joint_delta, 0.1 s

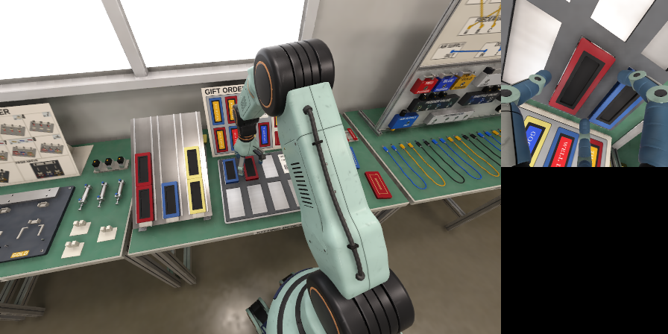R joints 13 38 95 3 40 -82, 504 -126 872, 0 0 -100, 39 92 0, 99, tips 0 -58 147, 50 29 147, -50 29 147. Torso joints 280. Base. Head -34 51. Camera 36 168 1525, 53 -35 -77, -55 -83 0

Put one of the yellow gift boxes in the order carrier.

R488460529493503517498t500501501i499499500m501499500
